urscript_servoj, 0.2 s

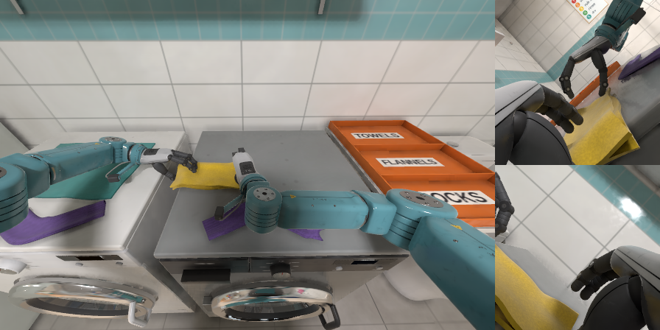R joints 82 18 -86 112 -8 -83 83, 595 26 43, 63 12 -77, 75 15 64, 57, tips 15 11 125, 21 83 125, 4 83 126. L joints 101 37 -117 44 7 80 70, 615 208 11, 1 -61 -79, -1 79 -61, 62, tips 15 -8 124, 21 -85 125, 4 -86 125. Torso joints 180. Base. Head 0 40. Camera 210 0 391, 76 0 -65, 0 -100 0
servoj([1.4251, 0.3192, -1.5079, 1.9593, -0.1327, -1.4415, 1.4536]) # right
rq_move(103) # right
set_thumb([0.015, 0.011, 0.125]) # right
set_index([0.021, 0.083, 0.125]) # right
set_middle([0.004, 0.083, 0.126]) # right
servoj([1.7544, 0.6440, -2.0341, 0.7652, 0.1226, 1.4003, 1.2222]) # left
rq_move(89) # left
set_thumb([0.015, -0.008, 0.124]) # left
set_index([0.021, -0.085, 0.125]) # left
set_middle([0.004, -0.086, 0.125]) # left
set_torso([0.180])
set_base([0.000, 0.000, 0.0000])
set_head([-0.0002, 0.7014])

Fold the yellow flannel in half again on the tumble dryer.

servoj([1.4245, 0.3191, -1.5082, 1.9557, -0.1358, -1.4383, 1.4548]) # right
rq_move(96) # right
set_thumb([0.015, 0.009, 0.125]) # right
servoj([1.7664, 0.6575, -2.0291, 0.8104, 0.1227, 1.3711, 1.2204]) # left
rq_move(88) # left
set_head([0.0019, 0.7006])
